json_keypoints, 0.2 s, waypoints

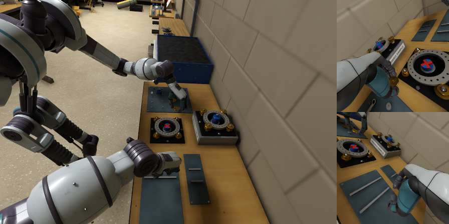R 607 -365 902, -1 0 -100, 91 42 -1, 10, tips 24 37 133, 26 79 135, 8 54 93. L 695 90 880, 0 -1 -100, -86 52 0, 32, tips 22 -30 153, 34 -83 154, 9 -83 154. Base. Camera 548 -707 1554, 9 74 -66, 100 -5 8
{"right": {"points": [608.4, -365.3, 1022.5, 593.4, -371.1, 902.6, 620.3, -358.7, 902.3], "thumb": [24.3, 36.9, 133.4], "index": [26.5, 79.5, 135.3], "middle": [8.5, 54.2, 93.1]}, "left": {"points": [695.5, 91.7, 999.6, 672.6, 104.0, 879.6, 717.4, 76.9, 879.7], "thumb": [21.6, -30.0, 153.3], "index": [34.0, -82.7, 154.4], "middle": [9.0, -82.7, 154.4]}, "base": [0.0, 0.0, 0.000]}

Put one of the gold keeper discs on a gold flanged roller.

{"right": {"points": [608.2, -365.6, 1022.7, 593.3, -371.1, 902.8, 620.2, -358.7, 902.6], "thumb": [24.3, 36.8, 133.4], "index": [26.5, 79.7, 135.4], "middle": [8.5, 54.3, 93.3]}, "left": {"points": [696.9, 42.6, 1006.3, 680.5, 51.3, 886.3, 712.2, 31.5, 886.3], "thumb": [22.5, -39.0, 151.7], "index": [33.4, -78.2, 153.4], "middle": [8.9, -78.4, 152.9]}}
